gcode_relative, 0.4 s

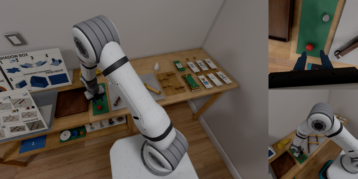R 477 265 94, 1 0 -100, 31 -95 0, 37. Base. Head -14 53. Camera -5 132 803, 58 -15 -80, -24 -97 0

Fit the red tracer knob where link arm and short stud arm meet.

G91 G1 X-4.7 Y9.9 Z-29.7 A-0.2 B0.4 C0.7 S37.5
